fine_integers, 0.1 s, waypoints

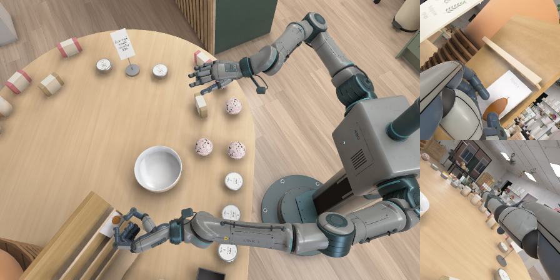R 585 -274 177, 49 -5 -87, 86 -8 50, 0, tips 65 96 80, 23 118 112, 4 93 116, -14 119 113, -35 108 94. L 887 138 248, 75 -66 0, -66 -74 -14, 8, tips 17 -29 104, 18 -66 105, 6 -36 87, -9 -31 78, -19 -32 71. Camera 680 315 1037, -7 -42 -90, -99 16 0
58463,-27367,17699,20098,18242,4791,0,6461,9600,7996,2289,11762,11240,446,9266,11585,-1379,11940,11272,-3494,10768,9413,88748,13798,24796,17924,-8234,18871,752,1737,-2871,10375,1783,-6636,10529,622,-3609,8672,-902,-3099,7812,-1879,-3192,7073

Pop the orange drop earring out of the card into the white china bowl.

58408,-27287,17743,20087,18245,4802,0,6383,9537,8051,2285,11784,11244,448,9236,11590,-1365,11838,11305,-3506,10801,9433,89393,13235,24910,17913,-8242,18946,736,1719,-2864,10335,1734,-6600,10543,615,-3621,8716,-830,-3071,7804,-1774,-3217,7087
